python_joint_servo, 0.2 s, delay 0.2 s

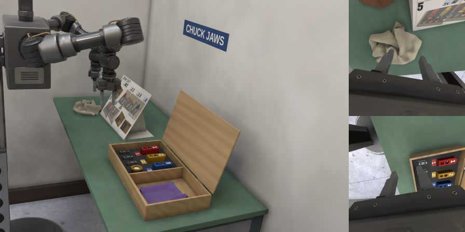R joints 111 22 -115 131 -65 4 -75, 399 -160 283, 0 0 -100, 100 1 0, 45. L joints 97 53 -122 100 -63 -1 -64, 485 421 172, 1 0 -100, -34 -94 0, 60. Torso joints 921. Base. Camera -77 -1770 880, 44 83 -35, 90 -43 12
right.servo_j([1.940, 0.377, -2.005, 2.281, -1.133, 0.075, -1.311])
right.gripper.move(0.045)
left.servo_j([1.699, 0.934, -2.131, 1.754, -1.104, -0.011, -1.116])
left.gripper.move(0.060)
torso.move(0.921)
base.move(0.000, 0.000, 0.000)

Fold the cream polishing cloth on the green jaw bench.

left.servo_j([1.647, 0.954, -2.119, 1.602, -1.077, 0.021, -1.044])
